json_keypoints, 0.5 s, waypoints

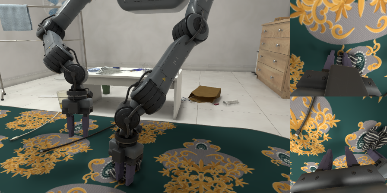R 424 -172 256, 20 5 -98, -26 97 -1, 40. L 496 27 164, 5 -7 -100, -29 -96 6, 28. Base. Camera 977 233 584, -92 -26 -29, -27 96 -1
{"right": {"points": [400.5, -177.5, 373.8, 432.3, -200.9, 256.6, 416.6, -143.1, 256.1]}, "left": {"points": [489.9, 35.5, 283.4, 488.9, 4.0, 165.2, 502.7, 49.6, 162.5]}, "base": [0.0, 0.0, 0.000]}

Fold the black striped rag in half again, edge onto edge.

{"right": {"points": [399.6, -176.1, 373.5, 431.4, -199.4, 256.2, 415.8, -141.6, 255.8]}, "left": {"points": [488.8, 37.1, 282.8, 488.0, 5.7, 164.6, 501.7, 51.3, 162.0]}, "base": [-0.2, 0.1, 0.000]}
